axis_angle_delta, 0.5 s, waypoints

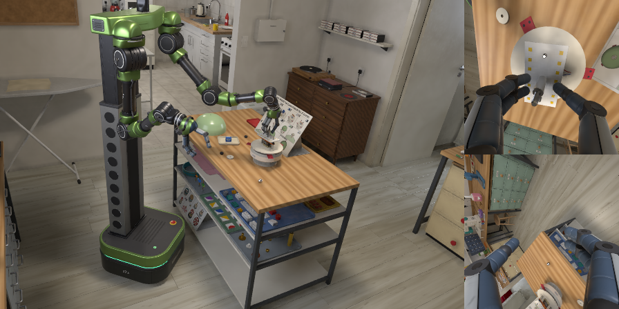R 505 -362 327, 62 -12 -78, -78 -1 -62, 72, tips 0 -45 145, 12 44 147, -12 44 147. L 705 266 201, -9 -12 -99, 58 80 -15, 35, tips 0 27 146, 12 -25 146, -12 -26 146. Base. Camera 1010 -1755 1093, -22 86 -47, 95 29 9

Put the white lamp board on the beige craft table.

right position: 0.0 0.0 0.0; gripper: 7.3; thumb: 0.0 0.0 0.0; index: 0.0 0.0 0.0; middle: 0.0 0.0 0.0
left position: 0.0 0.0 0.0; gripper: 1.9; thumb: 0.0 -0.9 0.0; index: 0.0 0.8 0.0; middle: 0.0 0.7 0.0
base: 0.0 0.0 0.0
